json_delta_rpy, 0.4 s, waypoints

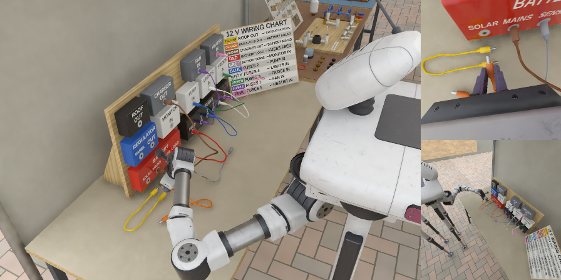R 763 -45 71, 48 -11 -87, 1 -99 14, 16. Base. Camera 116 751 1051, 39 -69 -61, -88 -46 -4

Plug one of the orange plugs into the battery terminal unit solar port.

{"arm": {"position": {"x": 8.8, "y": -4.3, "z": -2.0}, "rotation": {"roll": -0.1, "pitch": -0.2, "yaw": -0.1}, "grip": 0.00}, "base": {"forward": -0.1, "left": -0.2, "turn_left": 0.0}}
